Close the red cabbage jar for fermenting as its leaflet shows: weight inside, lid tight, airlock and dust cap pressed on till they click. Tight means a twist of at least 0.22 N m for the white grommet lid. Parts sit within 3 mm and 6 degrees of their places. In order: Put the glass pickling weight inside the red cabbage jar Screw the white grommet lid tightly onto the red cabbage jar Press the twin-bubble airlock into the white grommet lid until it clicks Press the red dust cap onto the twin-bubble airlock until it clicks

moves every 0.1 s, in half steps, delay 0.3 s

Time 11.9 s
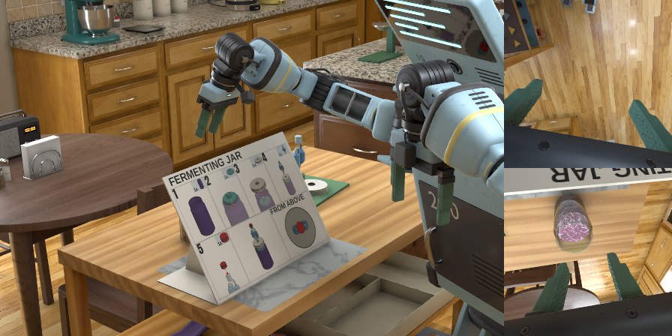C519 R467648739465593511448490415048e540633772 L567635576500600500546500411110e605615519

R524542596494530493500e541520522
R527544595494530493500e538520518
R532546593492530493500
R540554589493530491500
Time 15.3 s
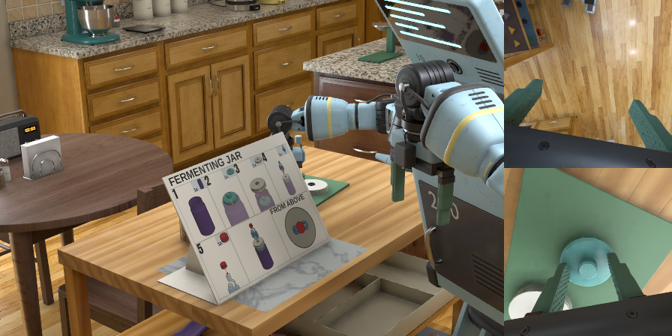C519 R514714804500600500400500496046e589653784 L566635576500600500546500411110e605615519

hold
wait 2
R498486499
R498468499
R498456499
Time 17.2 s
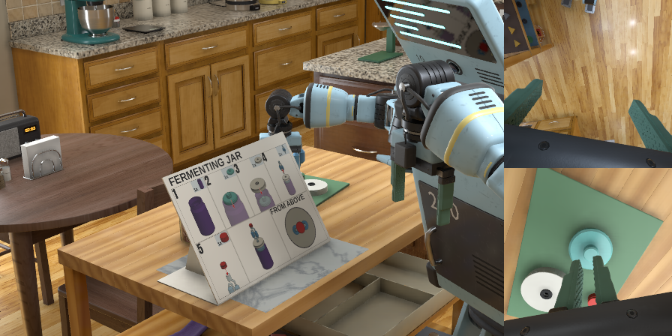C519 R513703805500600500400500497022e587650785 L567635576500600500546500411110e605616519

hold
hold
R500520500
R498540499
R497546501e494514498
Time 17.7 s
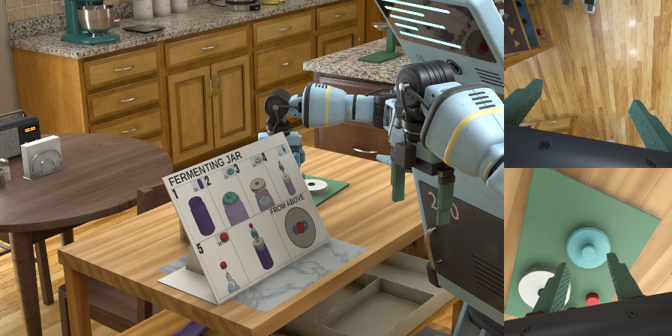C519 R513703806500600500400500497047e587650785 L567635576500600500546500411110e605616519

R499540502e499514497
R500530500e496512499
R500520500e498504499
R500510500
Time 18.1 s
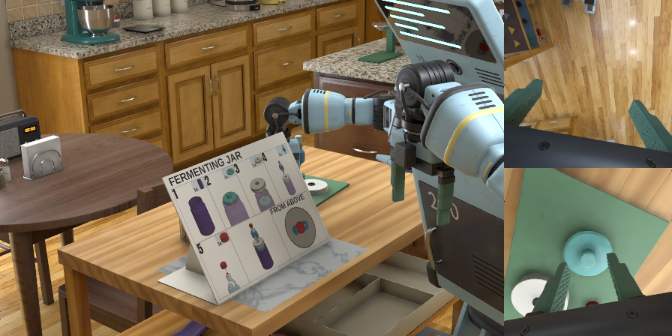C519 R512710806500600500400500497047e586651785 L567635576500600500546500411110e605616519

hold
hold
hold
R500500500500500500460
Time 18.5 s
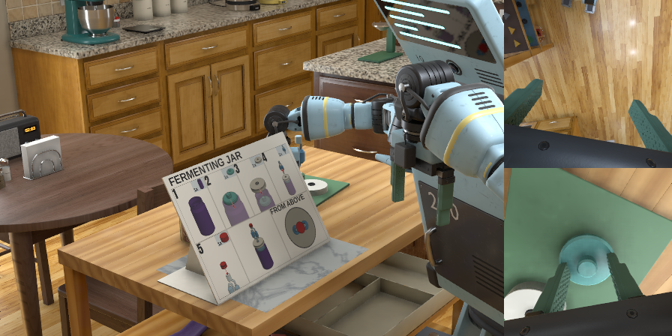C519 R512715806500600500400500497047e586653784 L566635576500600500546500411110e605616519

R500500500500500500460
R500500500500500500460
R500500500500500500471
hold
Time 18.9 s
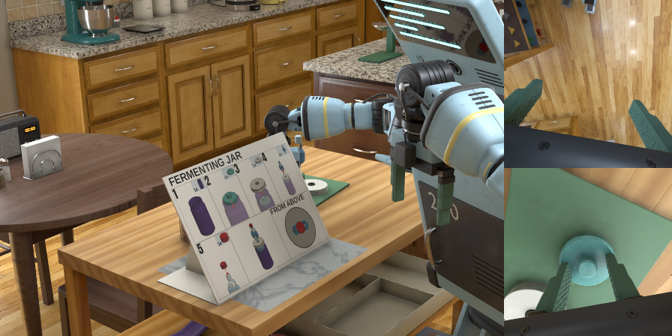C519 R512715806500600500400500497036e586653784 L566635576500600500546500411110e605616519

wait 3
R500484500
R503468499
R503458499
R500454500e499492502
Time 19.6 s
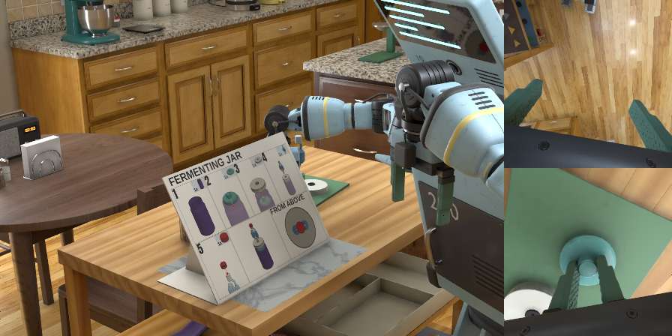C519 R512714806500600500400500497023e586653784 L566635576500600500546500411110e605616519

R500462500e497498501
R500476500
R500490500
R500496500
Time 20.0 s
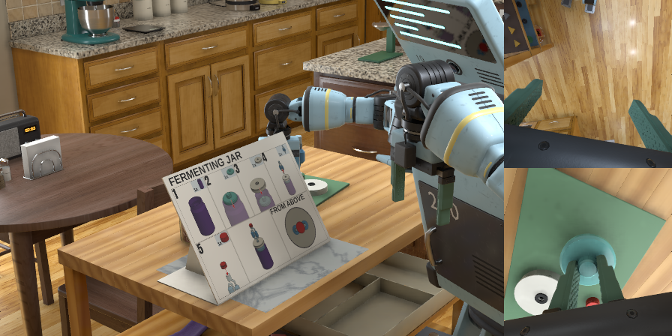C519 R512705806499600500400499497023e587650785 L567635576500600500546500411110e605616519

hold
hold
hold
Re501480503
Re500464504
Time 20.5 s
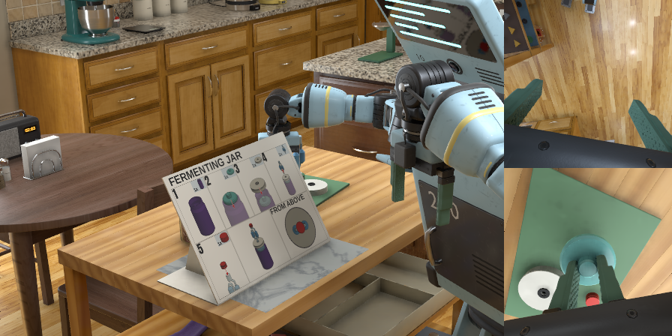C519 R512703806500600500400500497023e587650785 L566635576500600500546500411110e605615519

Re499460504
Re497458503
Re495456502
Re493456502
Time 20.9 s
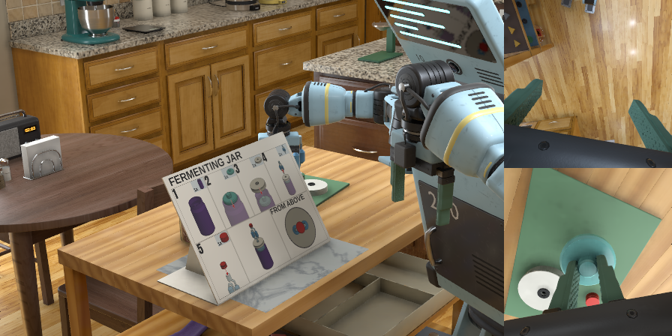C519 R512703806500600500400500497023e587646785 L566635576500600500546500411110e605616519

Re494456500
Re492458499
Re490460498
Re489462496
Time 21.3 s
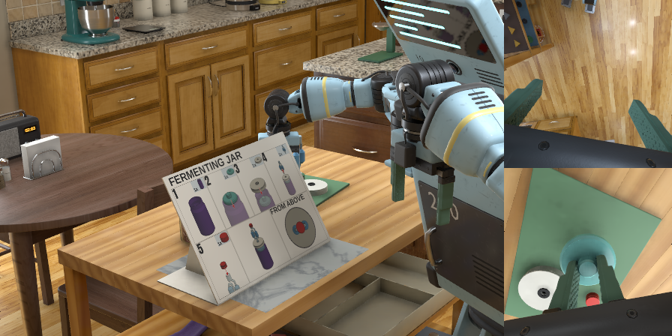C519 R512703806500600500400500497023e586637786 L566635576500600500546500411110e605616519

Re487462495
Re485462494
Re485462494
Re482464491
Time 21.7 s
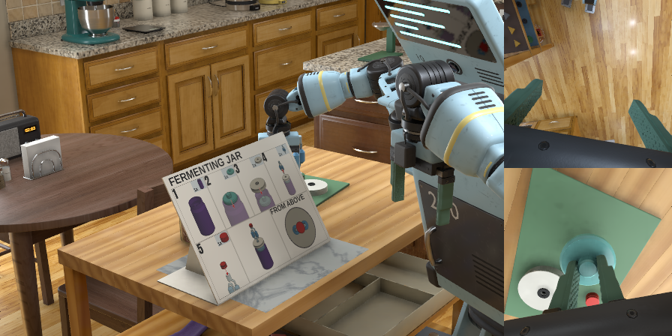C519 R512704806500600500400500497023e584628785 L566635576500600500546500411110e605615519

Re482466491
Re480466491
hold
Re491488497
